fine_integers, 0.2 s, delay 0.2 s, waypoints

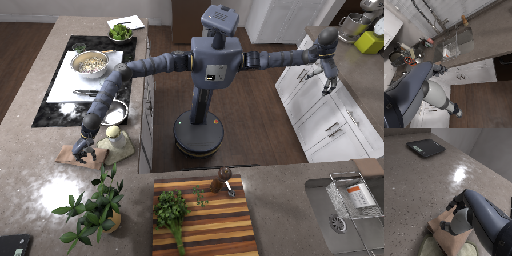R 601 -691 77, 29 15 -95, 30 -95 -7, 17, tips 15 24 124, 15 69 126, 6 44 74, -10 40 66, -21 39 59. L 380 440 345, 0 0 -100, -91 -42 0, 96, tips 15 12 123, 21 -106 124, 4 -106 125, -13 -107 122, -28 -104 102. Camera 984 -281 965, -52 11 -85, 9 99 7
60104,-69141,7719,-29604,-4341,-4723,1722,1499,2442,12441,1476,6949,12592,648,4379,7414,-998,4043,6585,-2131,3889,5939,37990,43954,34520,26460,-16872,-30,9600,1503,1197,12309,2111,-10566,12424,398,-10619,12530,-1255,-10691,12154,-2815,-10436,10223

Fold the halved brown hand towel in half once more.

59540,-68693,6919,-28018,-8532,-4325,1718,1504,2490,12432,1520,6893,12588,637,4406,7375,-1003,4046,6572,-2106,3890,5935,38015,43961,34555,26465,-16866,-24,9600,1502,1196,12309,2111,-10564,12424,399,-10617,12531,-1256,-10692,12153,-2816,-10435,10223
